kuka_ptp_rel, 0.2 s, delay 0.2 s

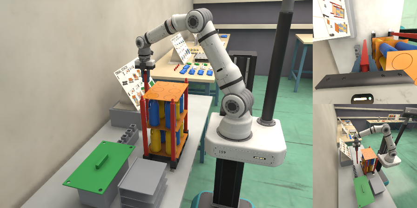R joints 112 27 89 0 64 -112, -150 -525 394, 0 -1 -100, 0 100 -1, 19. Torso joints 553. Base. Camera 1071 -20 868, -85 -31 -43, -32 95 -5

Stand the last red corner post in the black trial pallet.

PTP_REL {A1 1.69, A2 -1.65, A3 1.57, A4 0.00, A5 0.07, A6 -1.69}
GRIP(0.0)
